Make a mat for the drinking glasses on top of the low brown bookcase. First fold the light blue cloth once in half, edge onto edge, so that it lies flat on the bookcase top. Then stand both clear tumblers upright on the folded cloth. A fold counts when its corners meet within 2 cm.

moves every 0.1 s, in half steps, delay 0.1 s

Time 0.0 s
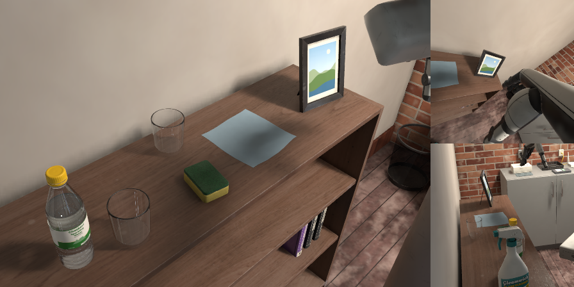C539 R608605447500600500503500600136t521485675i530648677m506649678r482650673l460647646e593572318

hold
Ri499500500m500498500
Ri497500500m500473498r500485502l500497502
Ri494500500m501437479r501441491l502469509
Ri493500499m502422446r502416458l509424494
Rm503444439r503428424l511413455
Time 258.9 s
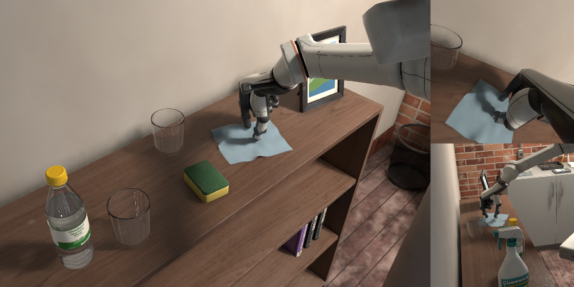C539 R532664476500600500463500593016t521540676i522592678m509562605r486557594l470556585e593567359

R502506499
R503504497
R503506497
R502498499i499501500
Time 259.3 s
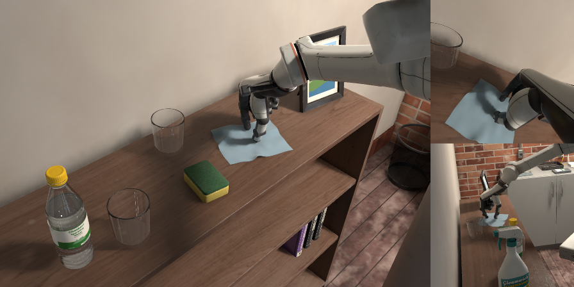C539 R532665476500600500463500593016t521540676i522592678m509562605r486557594l470556585e593567360

Rt501500500
hold
Ri500501500
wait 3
R503502497
R503504497
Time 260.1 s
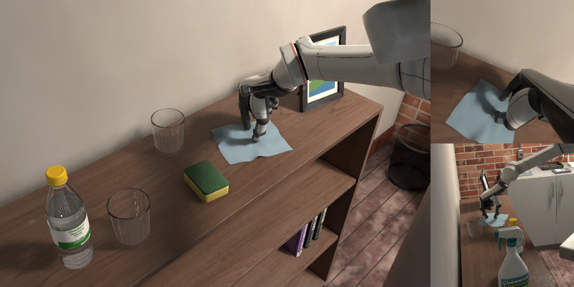C539 R531665476500600500463500593016t522540676i522593678m509562605r486557594l470556585e593567360

R502508499
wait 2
R503506497
hold
Rt499500501
hold
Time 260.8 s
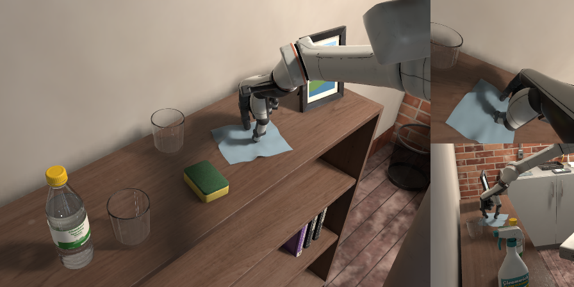C539 R532665475500600500463500593016t521540677i522593678m509562605r486557594l470556585e593567360

Ri499501501
Ri499501500
hold
Rt500499500
hold
R503506500500500500500i501500500
R503506500499500498500i501500500
Ri500500501
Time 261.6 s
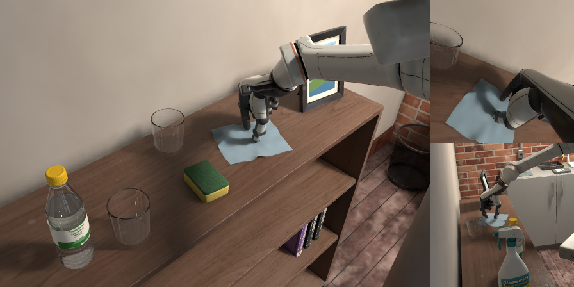C539 R532665476500600499463501593016t522540677i522593678m509562605r486557594l470556585e593567360

hold
R503508497i499501500
R503508497
hold
hold
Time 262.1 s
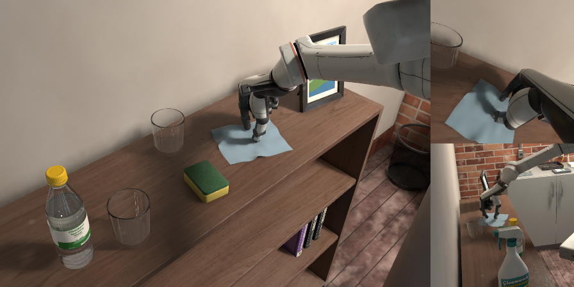C539 R531665476500600500463501593016t521540677i522592678m509562605r486557594l470556585e593567360

hold
Ri499502500
Rt500500499
R503506497497500500500i499502501
hold
R503508497i500501500
Ri500501500
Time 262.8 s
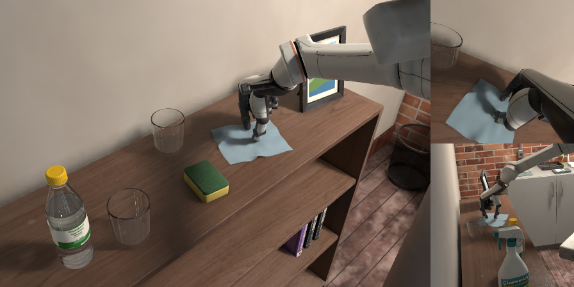C539 R531665476500600499463501593016t521540676i521593678m509562605r486557594l470556585e593567360

Rt500500501
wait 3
Rt500501500i500502501
R502508499i500501500
R502510499t501509498i501493499m500500498r500500498l500500498
R500510500t501517496i502486496m500499495r500500496l501500496
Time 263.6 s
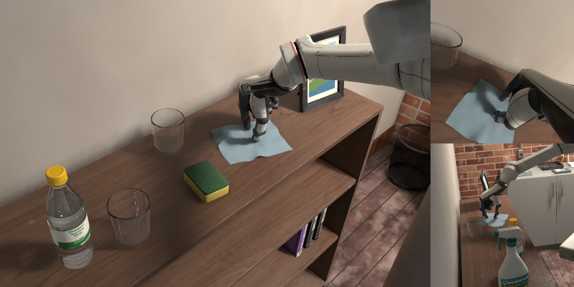C539 R532665476500600499463501593015t521541677i522592678m509562605r486557594l470556585e593567360

R500512500t502520494i503481495r500500496
R502510499t501514496m500500495r500500496l501501496
R502506499t501508498i501492498m500500495r500500496l501501496
R503506500i500495499r500500496
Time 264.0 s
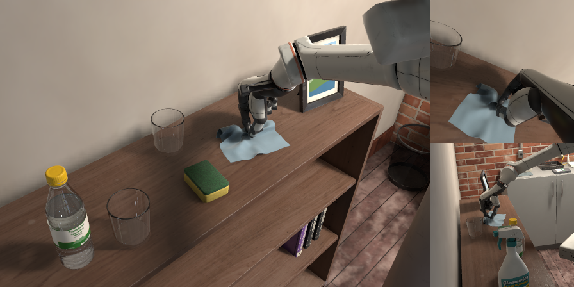C539 R531666476500600499463501593000t523558672i524577674m509562599r486557589l470556580e592567361

R503508500t500505499m500500496r500501496l500501497
R501510502t500507498i501494498m500500496r500501496l500501497
Rt500505499i501496499m500500496r500501496l500501497
R501510502t500503500i500499501m500500496r500501496l500501497
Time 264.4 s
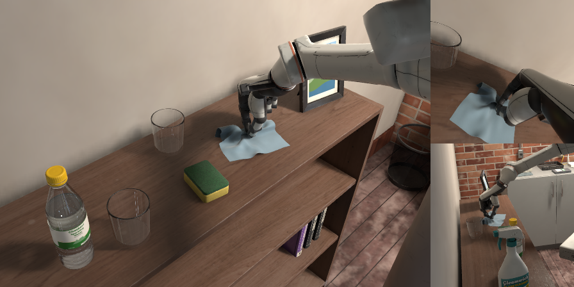C539 R531666477500600498463502593000t523558673i524575674m509562594r486558584l470558576e592567362

Rt499500501i499502502m500501497l500501497
R501512502t499499501i499504502m500501497r499501497l500501498
Rt499498501m500502498r499502499
Rt499497501i499505502m500501501r499502500l500500501
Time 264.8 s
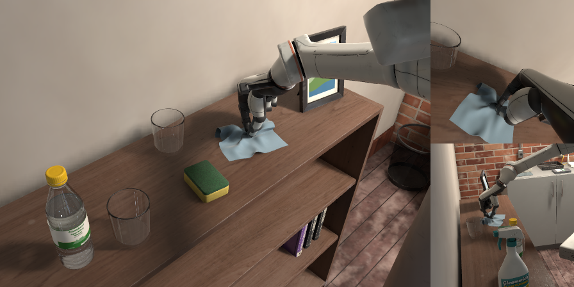C539 R531665477500600498463502593000t523557674i524575675m510563590r486559580l469559573e592568362

Rt499496501i499506502m499500504r500501503l501499503
R501500502500500500500t499495502i499507502m499499506r500499505l501498504
R503500500m500499506r500498505l501498505
R503504497i499506502m500499506r500498505l501499505
